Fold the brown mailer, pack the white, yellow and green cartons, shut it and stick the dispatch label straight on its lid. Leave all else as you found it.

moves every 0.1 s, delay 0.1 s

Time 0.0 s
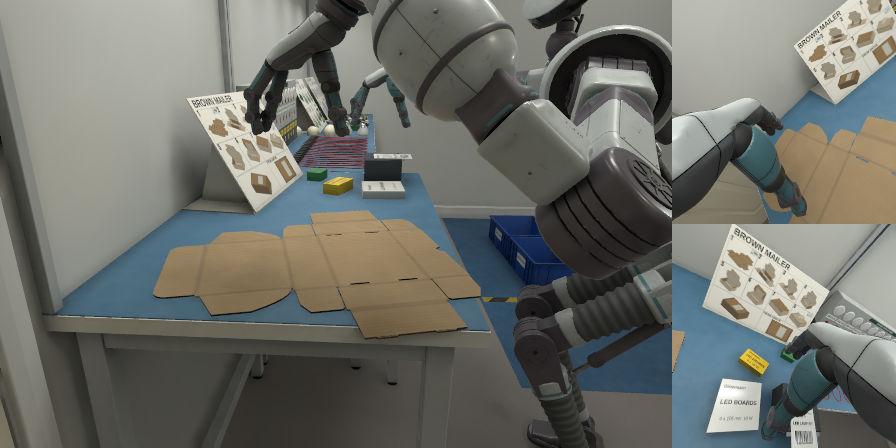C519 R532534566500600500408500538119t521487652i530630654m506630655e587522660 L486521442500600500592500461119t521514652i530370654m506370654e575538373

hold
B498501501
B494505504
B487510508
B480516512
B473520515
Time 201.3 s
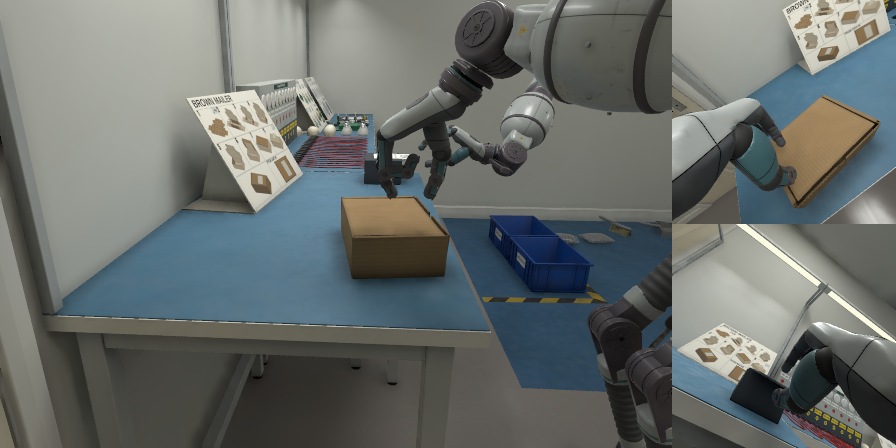C519 R571562594409540507460409503020t521530653i522586654m508554593e691493656 L529545435507599510595497469022t522471653i522411655m509446593e622495332

L478491500500518505500i501504500
L478491500500518504500t500496500i500504500
L478492500499518504500t500496500i500504500
L478490500499518504500t500496500i500504500
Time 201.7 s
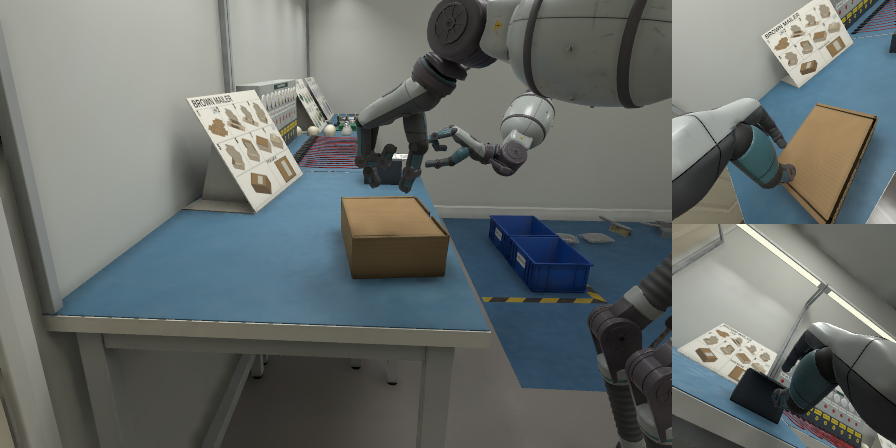C519 R571562594409540507460409503020t521530653i522586655m508554593e691493656 L520542435503600508584502446016t522467653i523416655m509446593e618495335

L484493499500514504500t499496500i500504500
L492497500t500499500i500501500
Lt500493498i501507498m500500498e499497500
Lt500501500i499500500m500499500
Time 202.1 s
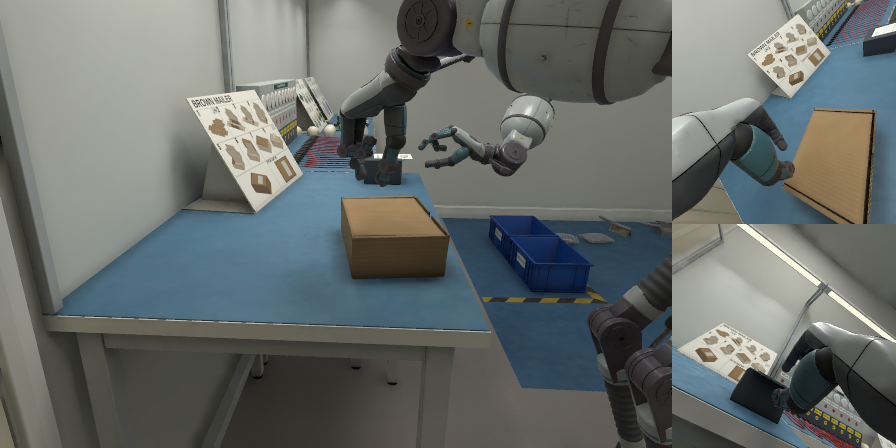C519 R571562594409540507460409503020t521530653i522586655m508554593e691493656 L514539435499600507574505433010t521463653i523420655m509446593e616495336

Lt500496499i500504499m500500499
R498501501 Lt501492498i501508498m500500496
R488500501 Lt500501501i500499501m500500501
R480500501 Lt500502501i500498501m500500502
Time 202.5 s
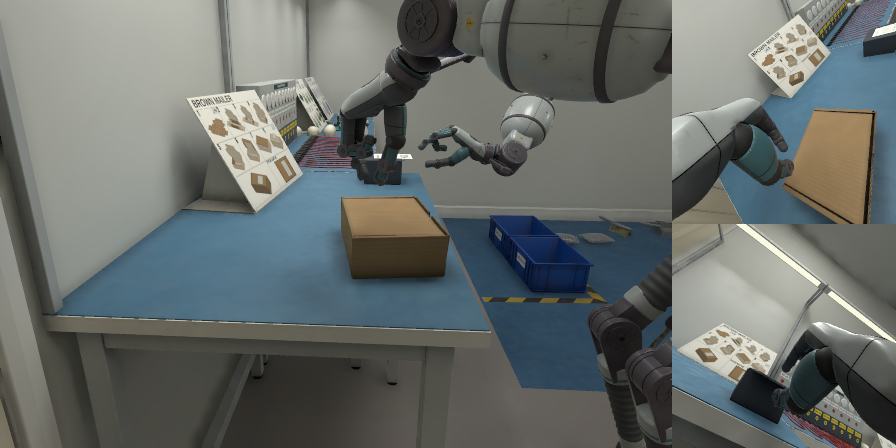C519 R571563594409540507460409503020t521530653i522586655m508554593e691494656 L514539435499600507574505433000t522456651i524427653m509446590e616494336

R478500501 Lt500497500i500502500m500500499
R482500502 L500500500t500503500i500498500m500500501
R484499502 Li499497501
R486500501
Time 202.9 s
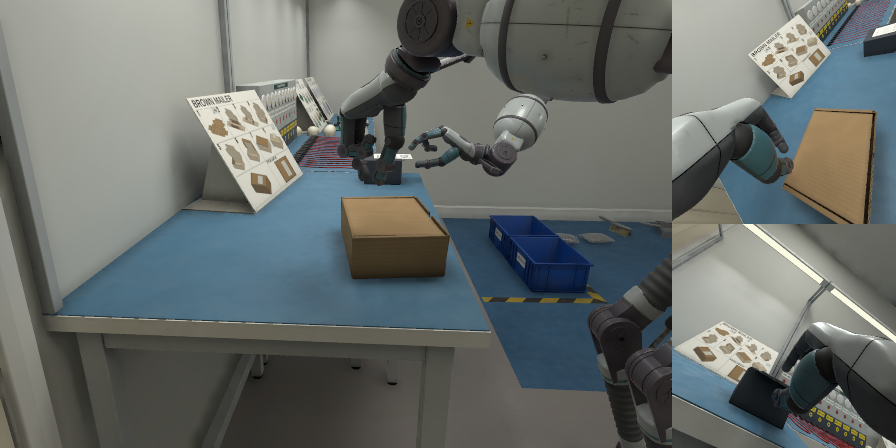C519 R562562595409540507460409503020t521530653i522586655m508554593e689497655 L514539435499600507574505433004t522459652i524424654m509446592e616494336

R491500500
R497500500
hold
Rt500501500i500499500
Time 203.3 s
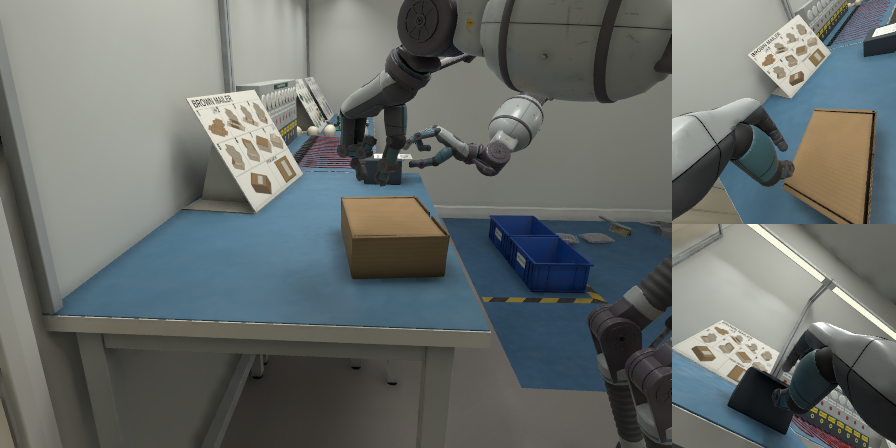C519 R559563595409540507460409503020t521530653i522586655m508554593e688499655 L514539435499600507574505433008t522462653i523421655m509446593e616494336

Rt500504500i501496500
hold
Rt500504500i500496500
Rt500503500i500496500
Rt500503500i500496500
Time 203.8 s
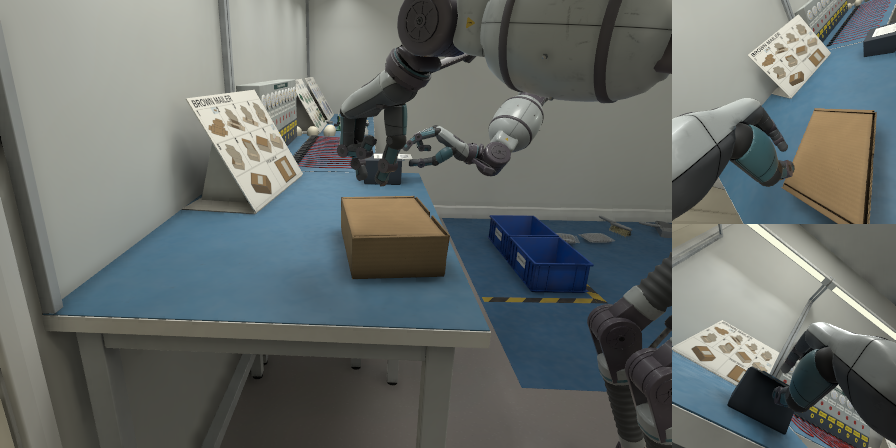C519 R559563595409540507460409503013t522534653i523582655m508554593e688499655 L514539435499600507574505433008t522462653i523421655m509446593e616494336

Ri500496500
Rt499503500i500496500
Rt500503500i501496500
Rt500503500i501496500
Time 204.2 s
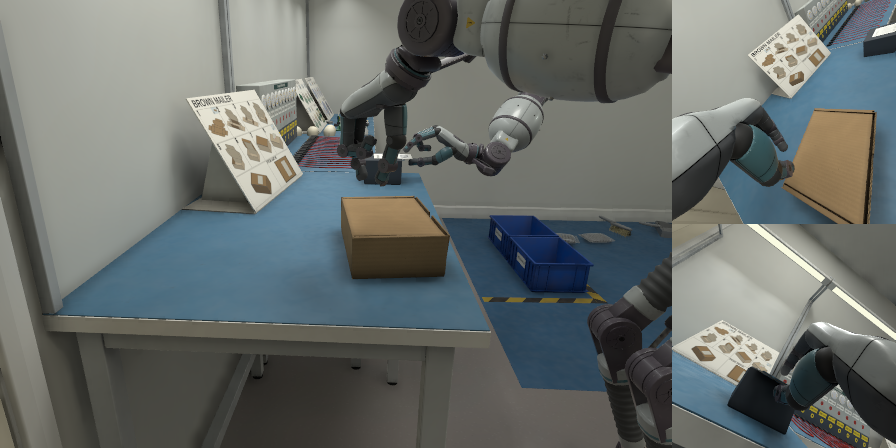C519 R559563595409540507460409503008t521538653i524577655m508554593e688499655 L514539435499600507574505433008t522462653i523421655m509446593e616494336

Rt500503500i500496500
Rt500503500i500496500
Rt500503500i500496500
Rt500503500i501496500
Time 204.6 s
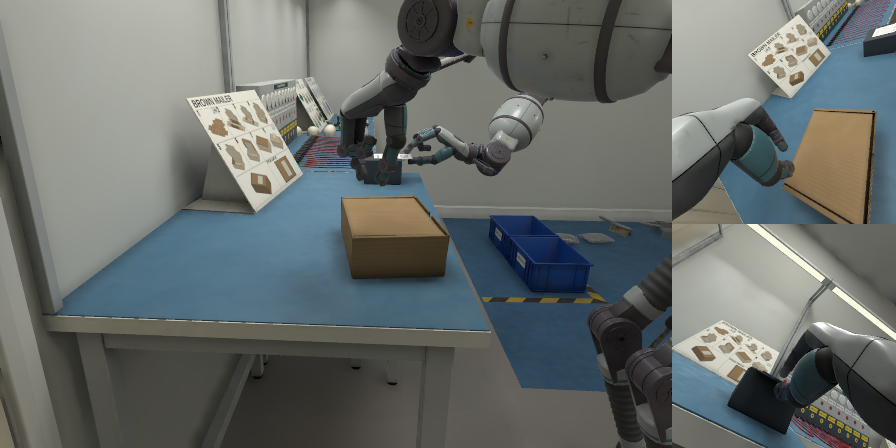C519 R559562595409540507460409503001t522541653i524572655m508554593e688499655 L514539435499600507574505433008t522462653i523421655m509446593e616494336

Rt500503500i501496500
Rt500504500i501495500
Ri500496500
Rt500504500
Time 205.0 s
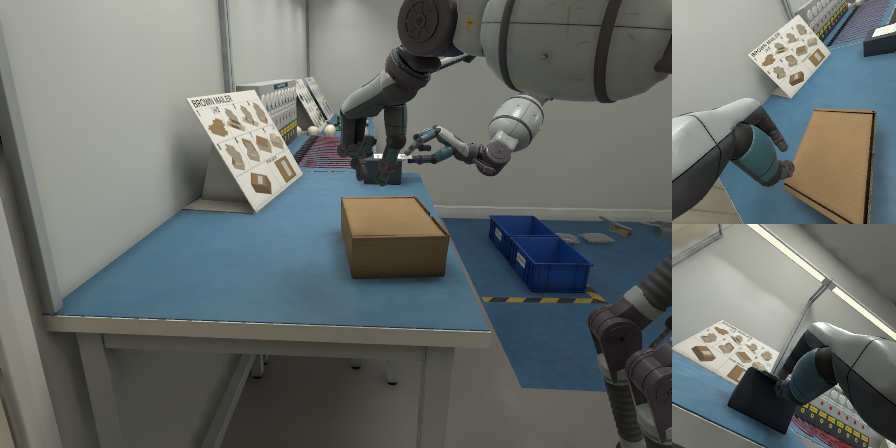C519 R559562595409540507460409503000t522545653i525567655m508554593e688499655 L514539435499600507574505433008t522462653i523421655m509446593e616494336

Rt500505499i501494498
Rt501514495i503484494m501500497
R500498500t503524490i505475488m501499496
R502489500t503525489i505473487m500500496
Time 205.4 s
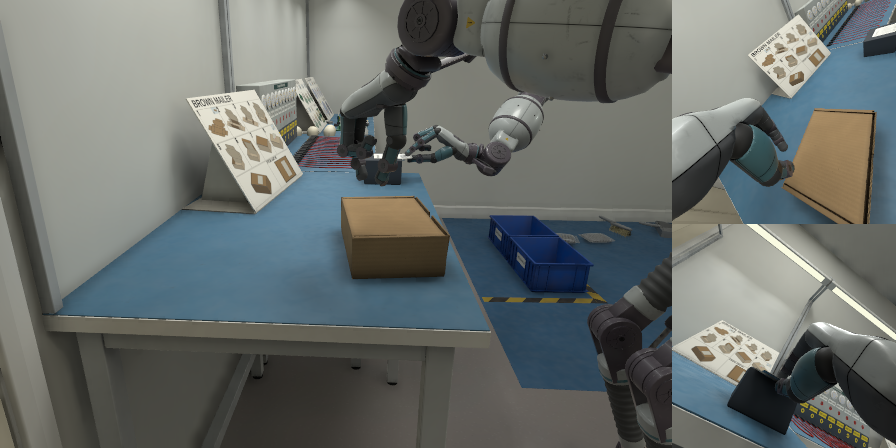C519 R559562595409540507460408503000t522548653i525565655m509554591e688498655 L514539435499600507574505433008t522462653i523421655m509446593e616494336

R506477499i505473487m500500496
R511464498i505473488m500500496
R512457495499500500500t503522491m500500496
R506463484498500500500m500500496
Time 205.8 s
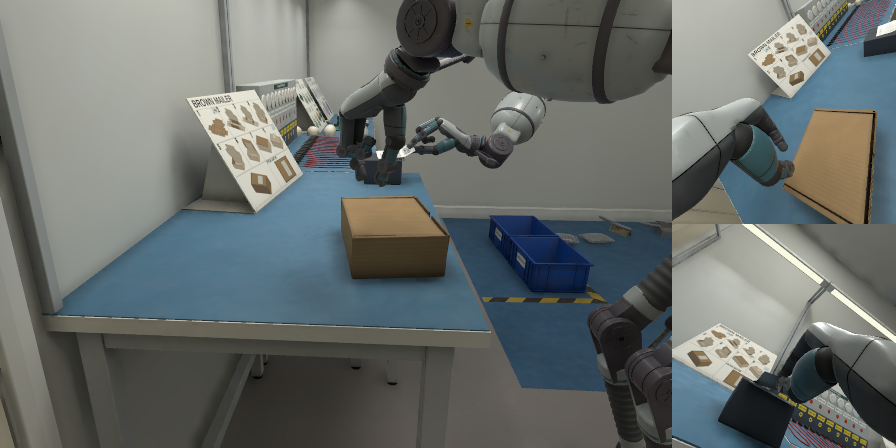C519 R562552595409541507460409503000t522550652i526564655m509554586e691489657 L514539435499600507574505433008t522462653i523421655m509446593e616494336

R499473472498500500500
R491486459497500500500m500500496
R487494450497500500500e477539491
R486499445497500500500
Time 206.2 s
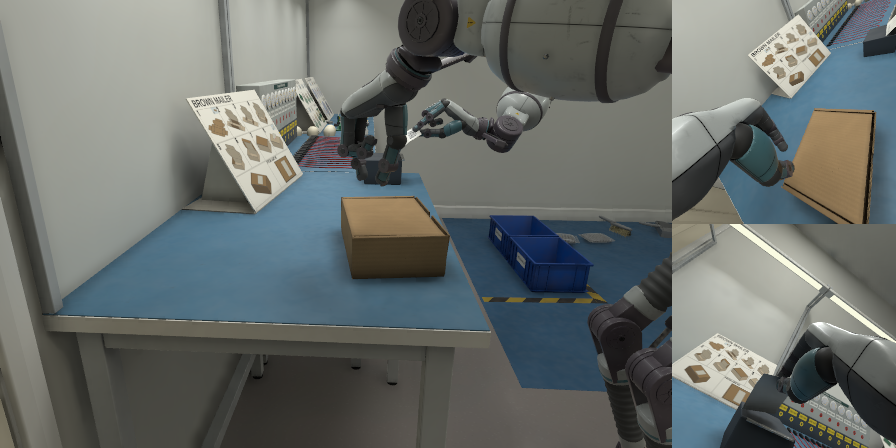C519 R561542582409541506459409507000t521550652i526563655m509554581e687496656 L514539435499600507574505433008t522462653i523421655m509446593e616494336

R486498445497499501500m500502498
R486500445497499501500
R486498445497499500500
R486499445497500500500e467549473
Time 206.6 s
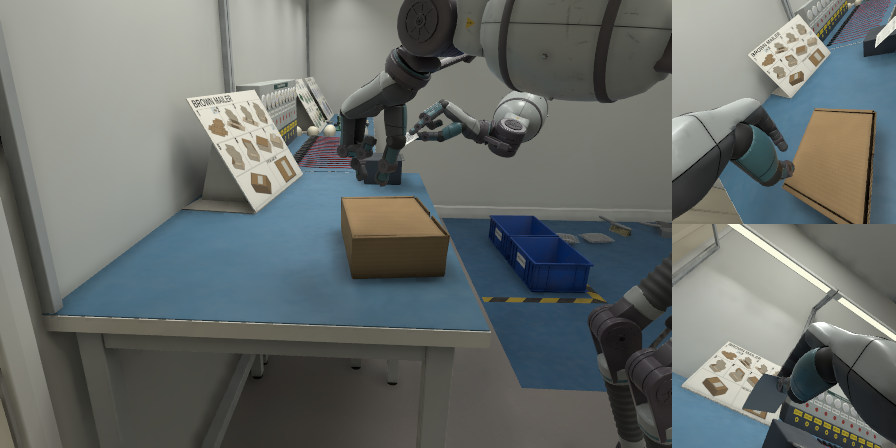C519 R555542560409541504460409510000t521550652i526563655m509556578e675517648 L514539435499600507574505433008t522462653i523421655m509446593e616494336

R486499445497500500500e464546470
R486499445497499500500e465545466
R486499445497499500500e467544462
R486498446497500500500e466541459
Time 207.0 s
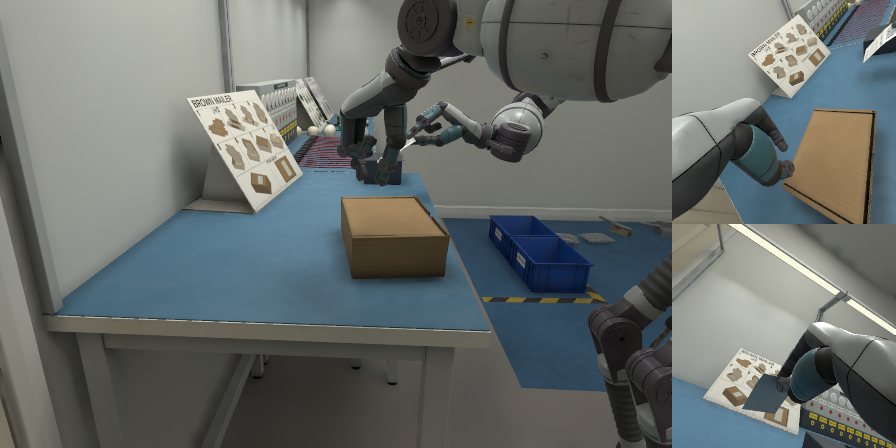C519 R549541537409541502459410514000t521550652i526563655m509556578e661535634 L514539435499600507574505433008t522462653i523421655m509446593e616494336

R486499446497500500500e466538456 L500500500500502500500
R486499445497499500500e467535454 L499502502499508500500
R486499445497499501500e468532452 L498503505499515500500
R486498445497499500500e469529451 L497503506498518500500
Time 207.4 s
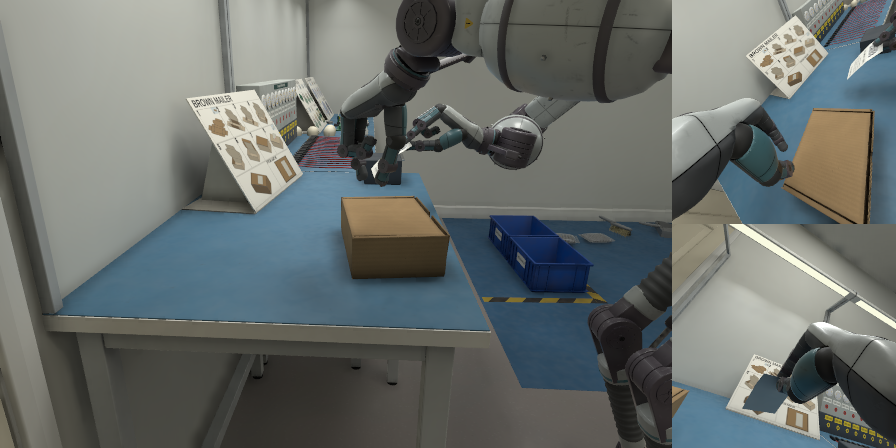C519 R543540515409541500460410518000t521550652i526563655m509556578e647550615 L514539436500600506569505428008t522462653i523421655m509446593e614495337

R486499445497500500500e471526449 L497503507499519500500
R485498446496500500500e472522448 L497502507499519500500
R486499445e474519448 L498503506499518500500
R488501445497499500500e476517448 L498504506498518501500
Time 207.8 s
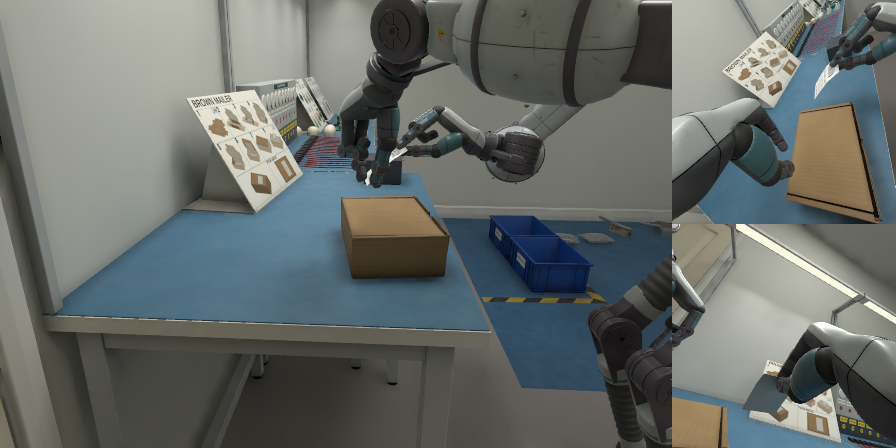C519 R537539493409541499460411522000t521550652i526563655m509556578e635560594 L513541438501600504548504412008t522462653i523421655m509446593e609496342

R489501445497499500500e479514447 L498503506498518501500
R491502445497499500500e481512447 L498503507498519500500
R492503444498500500500e483510446 L497503506498519500500
R494506444498500500500e486509446 L497504507498518500500
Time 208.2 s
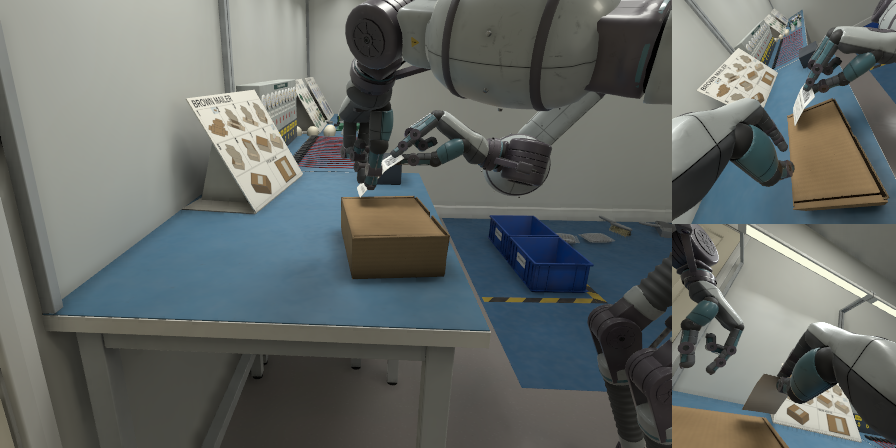C519 R532540470409541497460412525000t521550652i526563655m509556578e627565572 L512542441500600502524502403008t522462653i523421655m509446593e603498348

R494504449497499500500t505523491e488505451 L497502506499516500500
R497502468498499500500 L499501504499510500500
hold
hold
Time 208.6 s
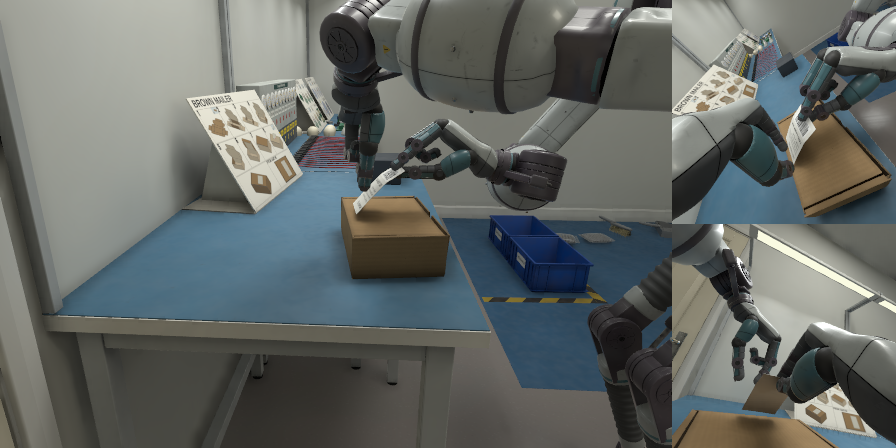C519 R530541453409540496460413527000t521549652i526563655m509556578e624567558 L511543442500600500505500400008t522462653i523421655m509446593e599499352

hold
R500501500
R500509500
R501517500
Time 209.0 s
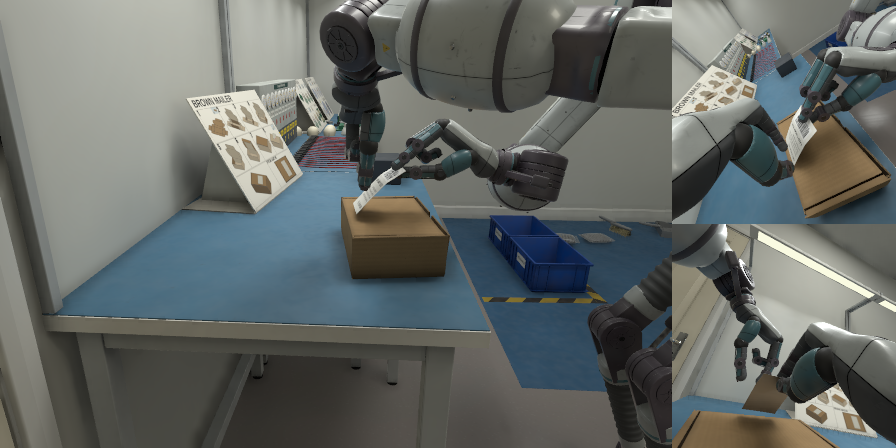C519 R531542454409540495460413527000t521550652i526563655m509556578e624567559 L512543443500600500505500400008t522462653i523421655m509446593e599499352

R505519501
R508515501 L500500500
R510512501e506503503
R509512501e505502503
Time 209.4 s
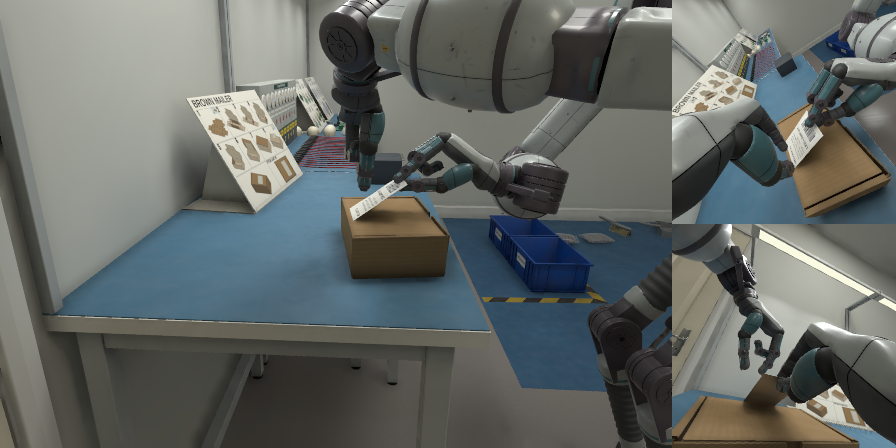C519 R533548454409540495460413527000t521550652i526563655m509556578e628569560 L511543443500600500505500400008t522462653i523421655m509446593e599499352

R509512501e506503503
R509512500e507504502
R507508500
hold
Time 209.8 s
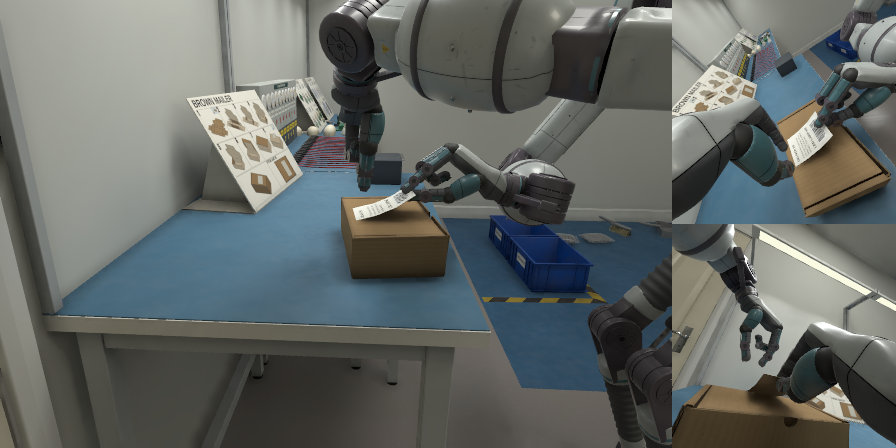C519 R537553454409540495460413527000t521550652i526563655m509556578e630570561 L511543442500600500505500400008t522462653i523421655m509446593e599499352

hold
hold
R501500502500499500500 L513507511
R502500503500498499500 L526514522
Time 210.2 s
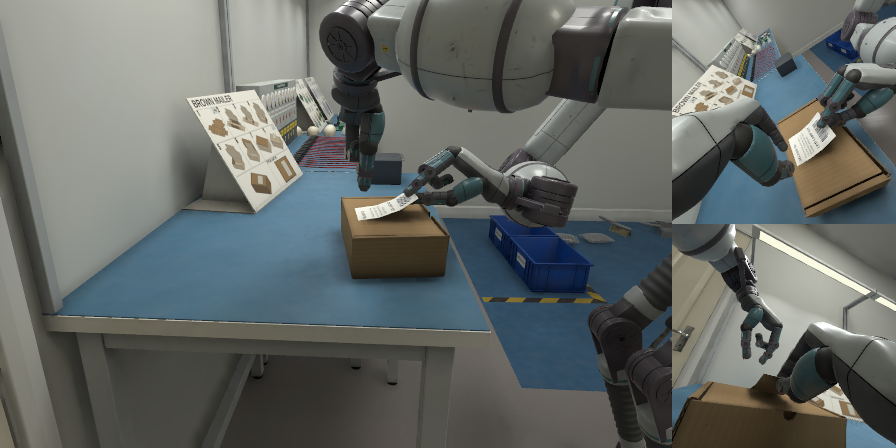C519 R537553454409540495460413527000t521550652i526563655m509556578e630570561 L512543443500600500506500400008t522462653i523422655m509446593e599499352

R502501503500498493500 L530518525500501500500
R500501502501499488500 L523517520
R498503500501500485500 L514519514
R498504499501500484500e497500494 L506521508
